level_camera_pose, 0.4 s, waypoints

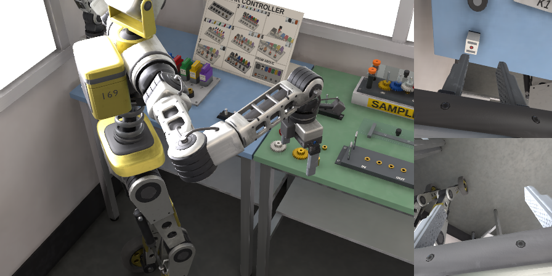R 183 880 918, 0 100 0, 38 0 -92, 110. L -472 1134 1698, -9 98 -18, 89 0 -46, 39. Base. Camera 1232, -3 67 75, 100 4 0
R546720479500600500538500408110 L382784674491598482589500454039 B500500500

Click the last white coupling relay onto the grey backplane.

R546720480 L376784675490598482588500453039
